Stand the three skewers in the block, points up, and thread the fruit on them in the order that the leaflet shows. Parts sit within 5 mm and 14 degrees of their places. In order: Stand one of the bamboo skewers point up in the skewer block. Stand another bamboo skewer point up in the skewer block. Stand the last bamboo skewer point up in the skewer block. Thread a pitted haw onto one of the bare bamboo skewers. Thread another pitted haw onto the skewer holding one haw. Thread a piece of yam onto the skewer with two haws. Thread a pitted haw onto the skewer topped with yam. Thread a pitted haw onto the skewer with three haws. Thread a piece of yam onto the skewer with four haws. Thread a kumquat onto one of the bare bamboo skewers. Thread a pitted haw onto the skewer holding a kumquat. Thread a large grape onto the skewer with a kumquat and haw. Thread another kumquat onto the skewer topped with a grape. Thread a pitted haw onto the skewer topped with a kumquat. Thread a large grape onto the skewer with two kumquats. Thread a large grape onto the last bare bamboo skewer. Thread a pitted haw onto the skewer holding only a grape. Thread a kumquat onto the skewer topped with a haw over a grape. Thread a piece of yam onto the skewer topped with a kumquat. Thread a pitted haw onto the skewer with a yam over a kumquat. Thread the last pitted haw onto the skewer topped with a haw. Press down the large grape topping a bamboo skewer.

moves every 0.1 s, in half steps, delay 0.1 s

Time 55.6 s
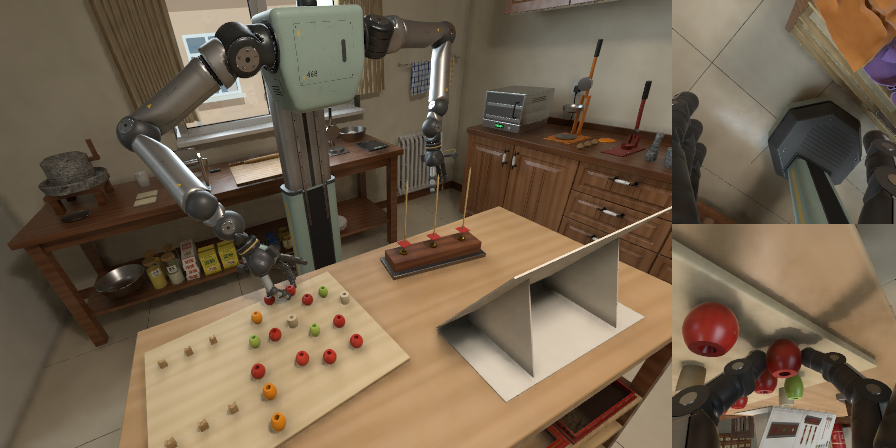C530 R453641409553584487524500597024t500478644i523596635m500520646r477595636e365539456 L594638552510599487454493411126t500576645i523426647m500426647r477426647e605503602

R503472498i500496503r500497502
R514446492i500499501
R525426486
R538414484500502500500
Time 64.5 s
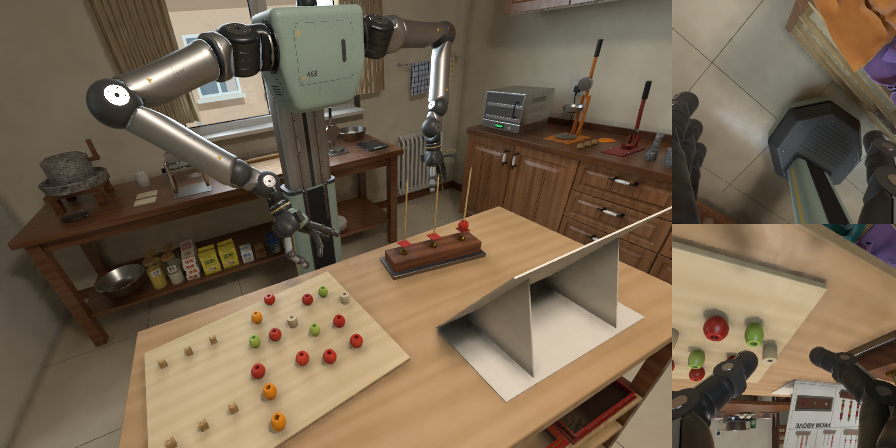C530 R462626418543584467560500580041t500469645i523602629m500528646r477602629e376515426 L594638552510599487454493411126t500576645i523426647m500426647r477426647e605503602

R400506458500502500500
R404506460
R408508462500502500500
R420506468
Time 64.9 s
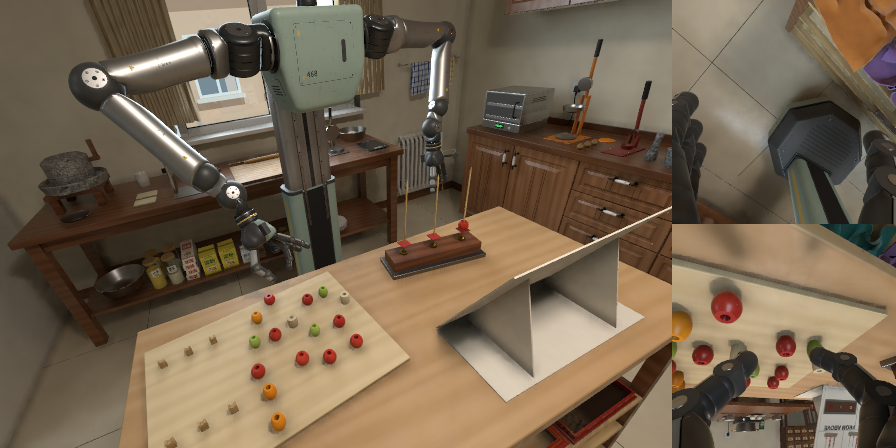C530 R442628409543584467561500579041t500469645i523602629m500528646r477602629e365507436 L594638552510599487454493411126t500576645i523426647m500426647r477426647e605503602

R442504476
R465502487
R482502493
hold
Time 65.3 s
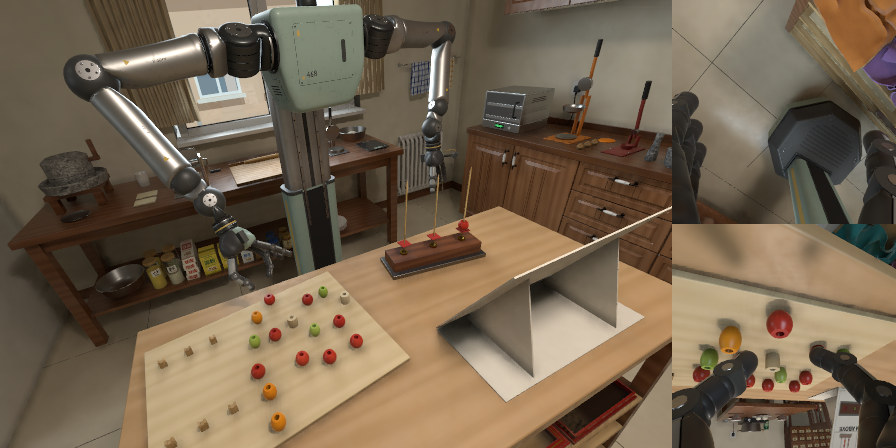C530 R435629407543584467561500579041t500469645i523602629m500528646r477602629e363504439 L594638552510599487454493411126t500576645i523426647m500426647r477426647e605503602

hold
R501498502
hold
hold
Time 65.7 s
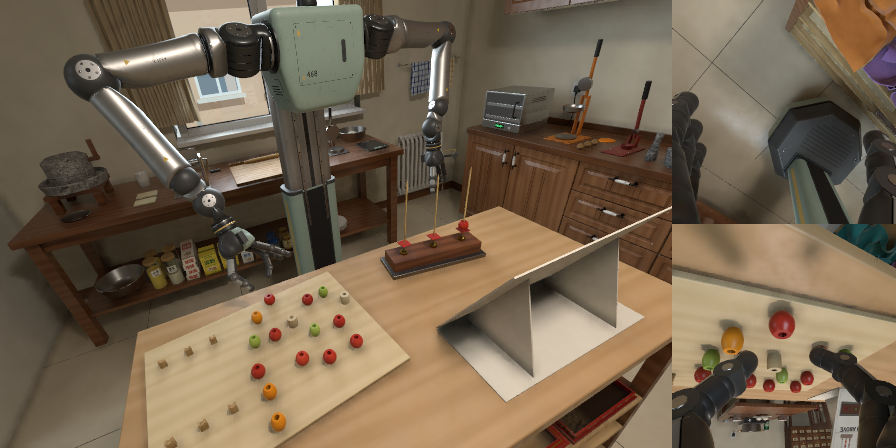C530 R436629406543584467561500579041t500469645i523602629m500528646r477602629e363504439 L594638552510599487454493411126t500576645i523426647m500426647r477426647e605503602

hold
R501498502
hold
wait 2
R508508494
